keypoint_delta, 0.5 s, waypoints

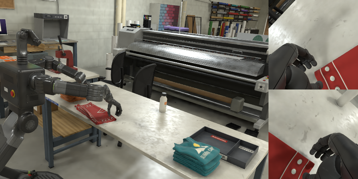R -113 732 1620, -6 100 -4, 81 7 58, 43, tips 15 18 125, 21 75 125, 4 75 125, -12 76 122, -28 77 109. L -328 730 1898, -6 100 -5, -74 -7 -67, 37, tips 15 -22 124, 21 -73 125, 4 -75 125, -13 -74 121, -27 -76 109. Base. Camera 778, 2 31 95, 100 -6 0

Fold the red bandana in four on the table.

R494523498503501506499500496t500503500i500499500m500498500r500498500l500498500 L500524498498499496504499502t500502500i500499500m500501500r500500500l500500500 B500500500
